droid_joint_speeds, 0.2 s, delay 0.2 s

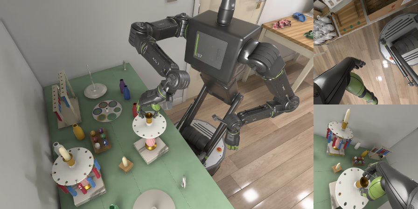R joints 102 -1 -100 79 77 -109 131, 501 11 1027, 0 -1 -100, 57 -82 1, 32, tips 13 24 124, 24 73 125, 6 69 124, -10 43 56, -22 42 51. L joints -32 31 -14 125 15 -102 33, 85 269 698, -78 7 -62, -62 -19 76, 96, tips 15 12 123, 21 -106 124, 4 -106 125, -13 -107 122, -28 -104 102. Torso joints 431. Base. Camera 830 400 1630, -48 -49 -73, -71 70 -1

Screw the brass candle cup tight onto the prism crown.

[0.18, 0.06, -0.20, 0.16, 0.11, 0.29, -0.17, 0.64, 0.000, 0.000, 0.000, 0.000, 0.000, 0.000, 0.000, 0.005, 0.005, 0.000, -0.001, 0.012, 0.000, -0.001, 0.011, 0.00, 0.00, 0.00, 0.02, 0.00, -0.01, 0.00, 0.00, 0.000, 0.000, 0.000, 0.000, 0.000, 0.000, 0.000, 0.000, 0.000, 0.000, 0.000, 0.000, 0.000, 0.000, 0.000, -0.004, 0.000, 0.000, 0.00]
